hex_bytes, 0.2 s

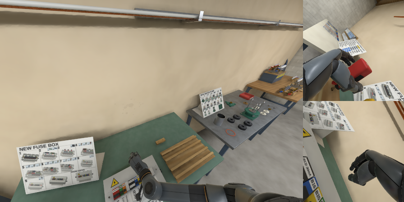R -105 684 336, -12 66 74, -70 -59 41, 10, tips 17 33 124, 25 60 124, 6 60 125, -13 40 67. L -604 648 -18, -46 0 89, 89 0 46, 72, tips 17 -3 123, 28 -91 124, 6 -91 124, -17 -91 121. Base. Head -14 34. Camera 1664, 0 56 83, 100 0 0

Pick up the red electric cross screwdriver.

800800800800800800E408008008008008008008008008008008008007FE8088008008008005547FF7A38007F584880480084380080483D800800800800800800
